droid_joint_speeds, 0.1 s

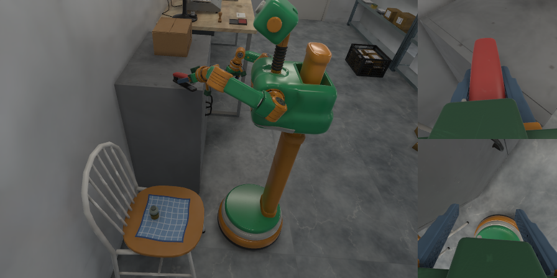R joints 125 132 -119 122 -108 86 -126, 227 -401 788, 26 0 -97, -84 -50 -22, 80. L joints 117 0 -111 99 47 -44 91, 443 -156 963, 65 -55 -52, -65 -76 -2, 35. Torso joints 704. Camera 275 954 1592, 2 -74 -67, -100 -6 4

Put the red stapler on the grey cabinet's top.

[0.00, 0.00, 0.02, 0.01, 0.01, 0.02, 0.01, 0.00, 0.02, -0.56, -0.24, -1.03, 0.82, 1.11, -1.02, 1.00, -0.004]
